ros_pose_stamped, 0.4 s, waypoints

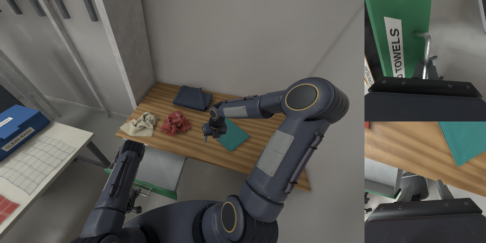R 439 -264 969, 0 0 -100, -8 -100 0, 60. L 343 193 690, 58 -34 -74, -64 36 -68, 12. Base. Head -12 48. Camera 50 -18 1602, 65 -14 -74, -21 -98 0
right_pose: {position: {x: 0.4387, y: -0.2645, z: 0.9695}, orientation: {x: -0.999, y: 0.042, z: 0.000, w: 0.001}}
right_gripper: {position: 0.0595}
left_pose: {position: {x: 0.3426, y: 0.1934, z: 0.6895}, orientation: {x: -0.469, y: 0.806, z: -0.316, w: 0.178}}
left_gripper: {position: 0.0118}
base: {forward: 0.0000, left: 0.0000, turn_left: 0.000}
head: {pan: -0.210, tilt: 0.838}

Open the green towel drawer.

right_pose: {position: {x: 0.4388, y: -0.2642, z: 0.9698}, orientation: {x: -0.999, y: 0.042, z: 0.000, w: 0.001}}
left_pose: {position: {x: 0.3300, y: 0.2017, z: 0.6883}, orientation: {x: -0.468, y: 0.815, z: -0.296, w: 0.170}}
left_gripper: {position: 0.0000}
head: {pan: -0.211, tilt: 0.840}
